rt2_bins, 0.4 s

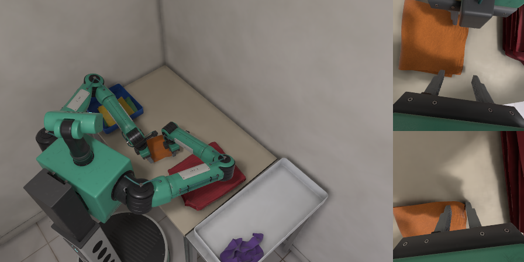R 506 -76 14, 2 3 -100, -50 -87 -3, 31. L 393 -5 57, 19 -14 -97, -58 -81 0, 60. Base. Camera -300 -748 1543, 52 33 -79, 53 -85 0

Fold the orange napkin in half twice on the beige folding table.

0 130 130 128 130 128 128 199 128 128 128 128 128 128 115 128 128 128
